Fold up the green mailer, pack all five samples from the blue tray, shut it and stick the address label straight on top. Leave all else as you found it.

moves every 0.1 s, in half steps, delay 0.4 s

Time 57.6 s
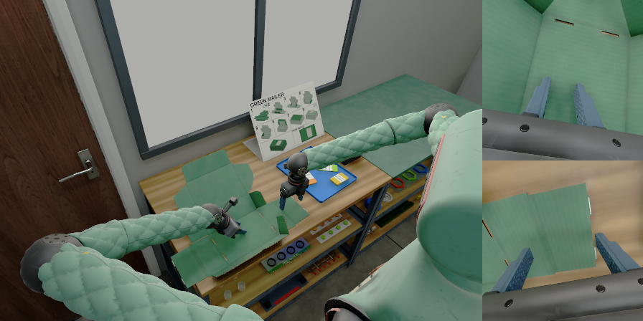C542 R555754456496600497582505557090e675655468 L502760428550579535557500418034e410649324

R496500498
R493500495
R491500493
R489502493
R489500491
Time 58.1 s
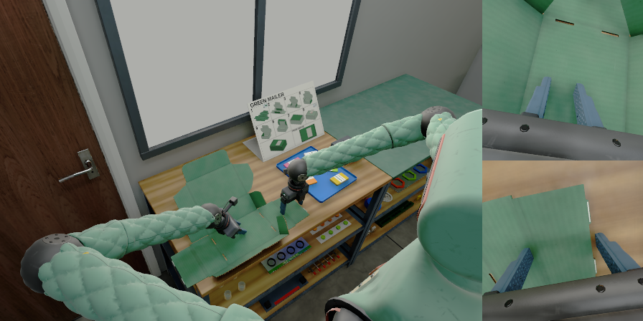C542 R556761456497600498582504557090e673658468 L502760428550579535557500418034e410649324

R493494493
R493486493
R493476493
R489468491
R483462488
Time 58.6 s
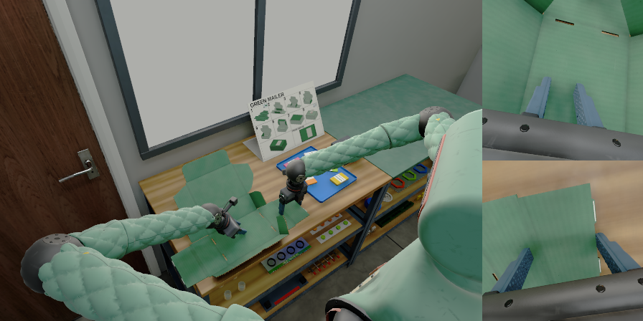C542 R554761456497600498582503557091e671659469 L502760428550579535557500418034e410649324

R481464488
R499490496
R515518506e506506497
R519532508e506510497
R512526503e496510500
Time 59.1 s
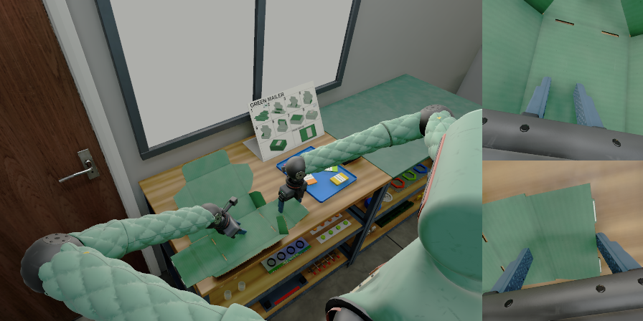C542 R553756455498600498582503557091e671657469 L502760428550579535557500418034e410649324

R502518496e486510502
R493508493e479512504
R489500493
R489494493
R489480495498500504500
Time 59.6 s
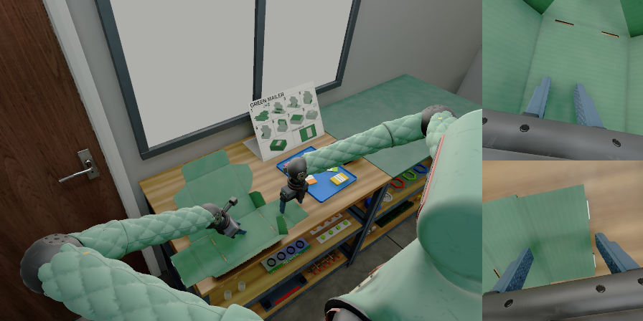C542 R555759456497600498582504557090e673657469 L502760428550579535557500418034e410649324

R487464492493500509500
R483456488490500513500
R478454483492500515500
R472458480492500513500
R470464478490498513500
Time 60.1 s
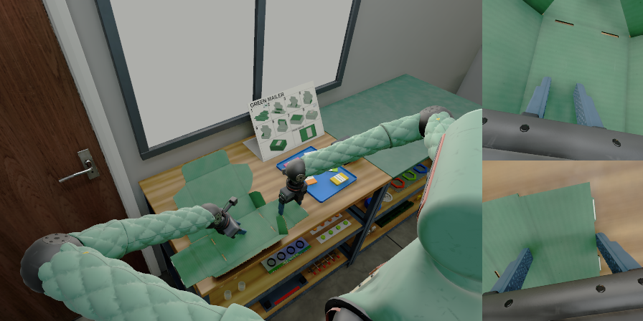C542 R554760455496600497582505557091e672658469 L502760428550579535557500418034e410649324

R472474480493498511500
R482486486495500507500
R489492491e487498504
hold
R500496498
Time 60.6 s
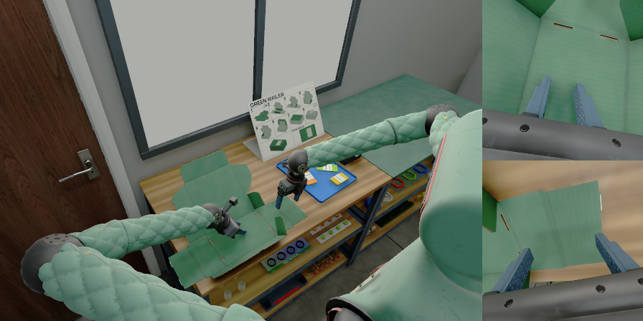C542 R548749452486598490581517556090e675656468 L502760428550579535557500418034e410649324

hold
hold
hold
hold
hold
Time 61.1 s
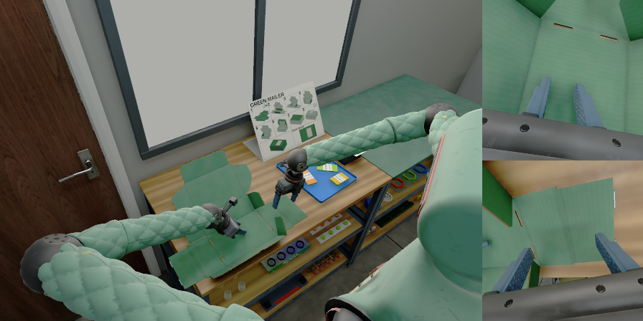C542 R546747450483598488580521556090e675655468 L502760428550579535557500418034e410649324

hold
R517510510510500487500
R534522520519500474500
R536532520515500480500
R530538518507500489500
R519538510
R506532503
R498526498
